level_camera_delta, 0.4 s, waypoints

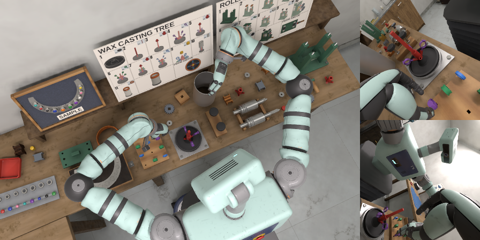R 114 1101 445, -38 87 -32, -19 -41 -89, 17, tips 13 19 105, 13 60 105, 6 37 62. L -89 1271 306, -20 97 -11, -89 -23 -38, 18, tips 12 -18 105, 13 -60 106, 6 -37 62. Base. Camera 1337, 0 96 28, 100 0 0

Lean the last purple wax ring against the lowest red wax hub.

R500500500t500500500i500500500m500500500 L495525497503500498501t500499500m500500500 B500500500
